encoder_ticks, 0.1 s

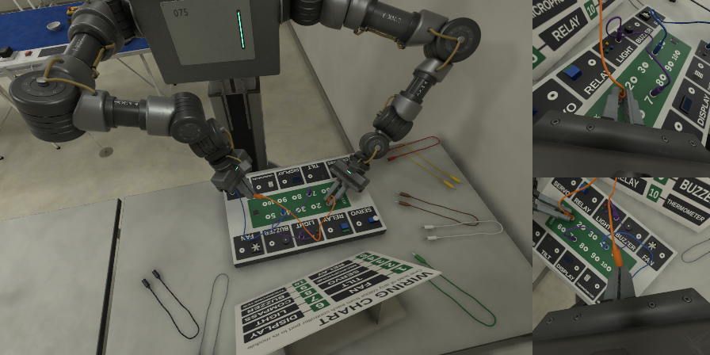R joints 94 4 -108 109 -52 -18 -51, 458 63 180, 20 37 -91, 88 -48 0, 2. L joints 65 70 -120 113 4 -3 -123, 431 305 64, 45 -61 -66, -81 -59 0, 11. Torso joints 795. Base. Camera 862 130 831, -57 -2 -82, 5 100 -6
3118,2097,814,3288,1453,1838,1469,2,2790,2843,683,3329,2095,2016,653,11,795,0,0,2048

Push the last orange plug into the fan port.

3117,2097,814,3287,1453,1839,1467,0,2784,2838,682,3321,2101,2018,651,0,795,0,0,2048
